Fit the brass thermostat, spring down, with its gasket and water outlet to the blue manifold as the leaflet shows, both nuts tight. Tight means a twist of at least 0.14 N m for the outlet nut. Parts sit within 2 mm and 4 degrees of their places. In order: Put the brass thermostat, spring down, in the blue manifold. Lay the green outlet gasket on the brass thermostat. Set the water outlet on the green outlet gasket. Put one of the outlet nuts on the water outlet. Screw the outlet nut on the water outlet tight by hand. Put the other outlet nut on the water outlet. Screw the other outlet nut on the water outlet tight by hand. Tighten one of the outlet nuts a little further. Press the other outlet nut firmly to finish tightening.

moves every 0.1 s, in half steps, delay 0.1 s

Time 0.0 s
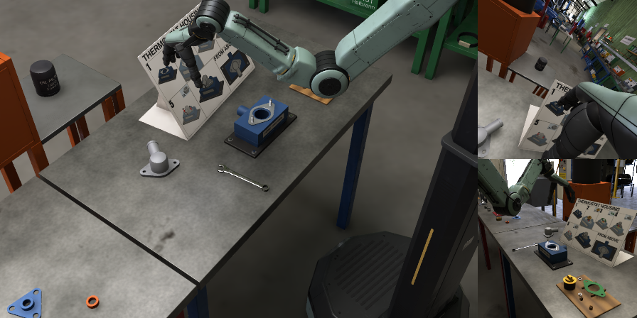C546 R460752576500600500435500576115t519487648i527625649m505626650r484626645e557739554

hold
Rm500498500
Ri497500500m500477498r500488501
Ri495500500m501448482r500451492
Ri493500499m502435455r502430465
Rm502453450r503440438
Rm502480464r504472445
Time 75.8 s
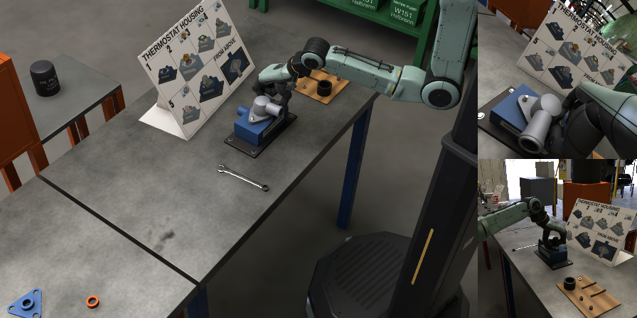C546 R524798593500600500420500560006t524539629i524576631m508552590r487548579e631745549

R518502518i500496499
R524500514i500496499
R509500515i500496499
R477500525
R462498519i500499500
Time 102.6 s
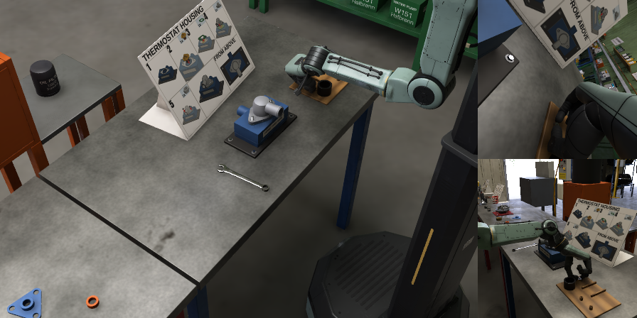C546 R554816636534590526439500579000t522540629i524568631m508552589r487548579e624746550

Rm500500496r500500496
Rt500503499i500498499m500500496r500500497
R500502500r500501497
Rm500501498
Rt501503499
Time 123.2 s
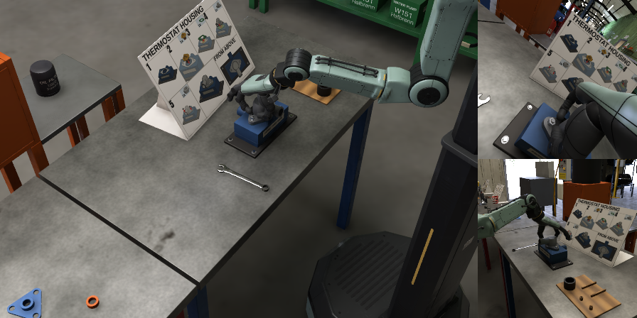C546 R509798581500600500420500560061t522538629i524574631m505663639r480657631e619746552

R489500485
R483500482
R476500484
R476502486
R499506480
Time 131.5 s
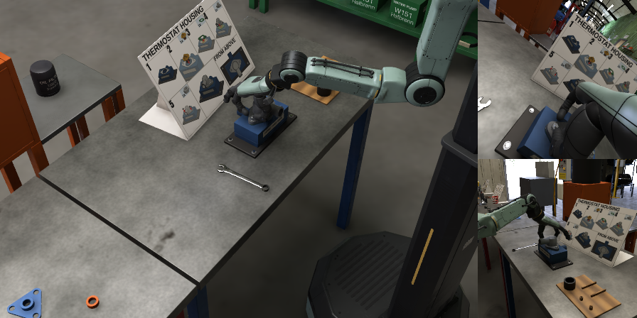C546 R508798578500600500420500560062t519538630i524574630m505663639r480657631e619746552

R501504483
R526502478
R532500491
R518498509
R513500521
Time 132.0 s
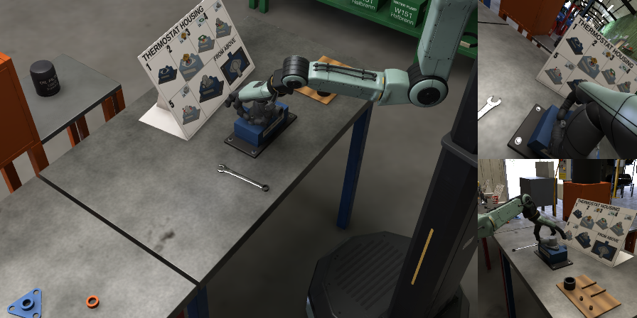C546 R509798574500600500420500560061t522539629i524575631m505663639r480657631e622746552

R518502525
R522502520
R517500516
R493500517
R469500518
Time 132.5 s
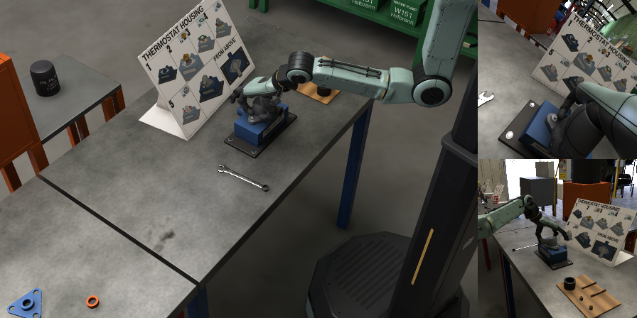C546 R513799579500600500420500560061t522539629i524574631m505663639r480657631e623746552

R470500509
R487500495
R491498485
R486498481
R478498480
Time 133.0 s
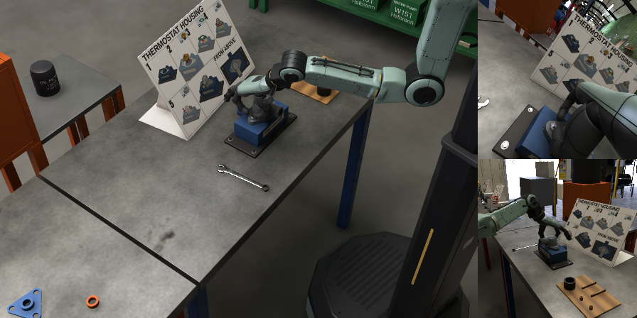C546 R508799579501600500420501560061t519538630i524574630m505663639r480657631e619746552

R476500484
R501504481
R528502479
R531500493
R515498511
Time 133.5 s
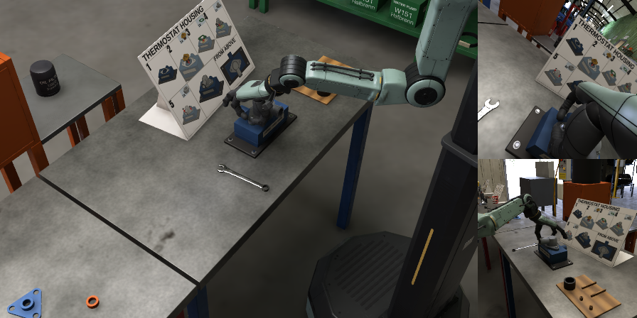C546 R508799574501600500420500560061t522539629i524574630m505663639r480657631e621746552

R514502519
R518504520
R517504516
R514504512
R491502516
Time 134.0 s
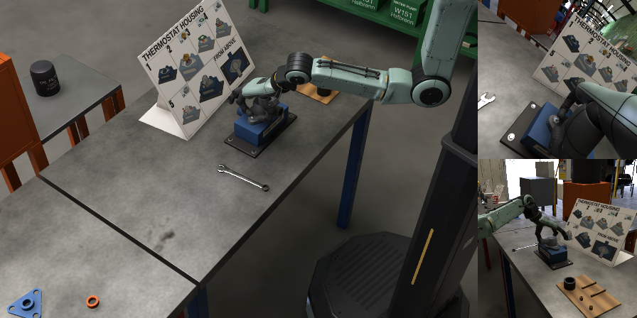C546 R512799578500600500420500560062t522539629i523576631m505663639r480657631e624746552

R469498518
R471498508
R488500493
R489498485
R486498481
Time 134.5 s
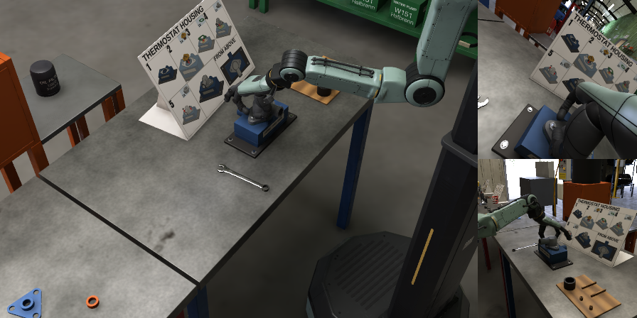C546 R508799580501600500420501560061t519538629i524574630m505663639r480657631e620746552

R479500483
R479504487
R503504482
R529502477
R532502491
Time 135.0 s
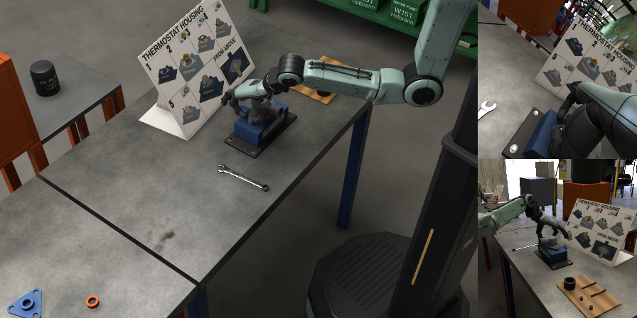C546 R506799575500600500420500560061t522538629i524574630m505663639r480657631e619746552

R515498511
R513502521
R518504525
R520502519
R517500511
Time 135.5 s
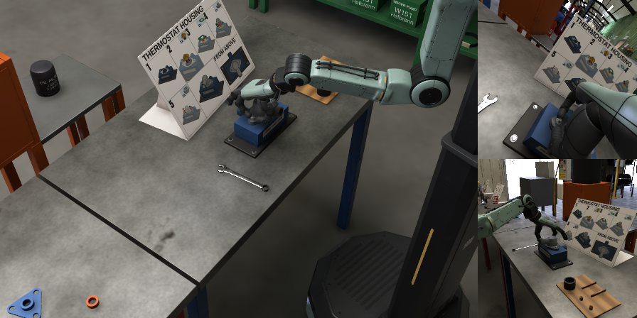C546 R511799577500600500420500560062t522539629i523577631m505663639r480657631e623746552

R502500512
R486500514
hold
R496500505
R501500503
